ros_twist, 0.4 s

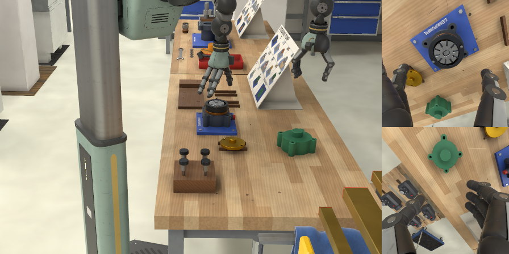R 550 -294 257, -4 1 -100, -56 83 3, 75, tips 0 -47 145, 23 45 146, 0 45 147, -23 45 147. L 356 -26 157, 1 0 -100, 90 43 1, 126, tips 0 76 144, 23 -103 129, 0 -74 147, -23 -102 129. Base. Camera -657 -1524 806, 47 78 -41, 86 -51 1

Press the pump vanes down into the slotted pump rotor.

right_twist: {linear: {x: 0.000, y: 0.000, z: 0.000}, angular: {x: 0.00, y: 0.00, z: 0.00}}
right_gripper: {position: 0.074}
right_thumb: {thumb_x: 0.000, thumb_y: 0.000, thumb_z: 0.000}
right_index: {index_x: 0.000, index_y: 0.000, index_z: 0.000}
right_middle: {middle_x: 0.000, middle_y: 0.000, middle_z: 0.000}
right_ring: {ring_x: 0.000, ring_y: 0.000, ring_z: 0.000}
left_twist: {linear: {x: 0.026, y: 0.021, z: -0.022}, angular: {x: -0.04, y: 0.10, z: 0.00}}
left_gripper: {position: 0.126}
left_thumb: {thumb_x: 0.000, thumb_y: 0.000, thumb_z: 0.000}
left_index: {index_x: 0.000, index_y: 0.000, index_z: 0.000}
left_middle: {middle_x: 0.000, middle_y: 0.000, middle_z: 0.000}
left_ring: {ring_x: 0.000, ring_y: 0.000, ring_z: 0.000}
cmd_vel: {linear: {x: 0.000, y: 0.000}, angular: {z: 0.000}}
